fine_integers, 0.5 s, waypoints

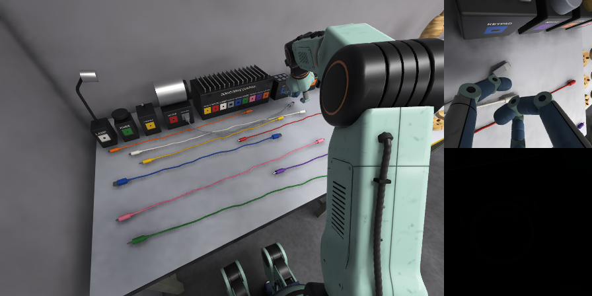R 578 -361 73, 25 -51 -82, -62 -74 27, 28, tips 0 -19 145, -19 -11 109, -21 12 146. Base. Camera 89 181 466, 62 -24 -75, -37 -93 0
57777,-36060,7262,25204,-8011,5734,2753,0,-1891,14469,-1892,-1106,10863,-2129,1208,14634,0,0,0

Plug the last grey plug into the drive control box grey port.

59090,-36158,6018,25169,-7946,5600,2694,0,-1879,14467,-1782,-992,9555,-2146,1204,14630,-1,0,0
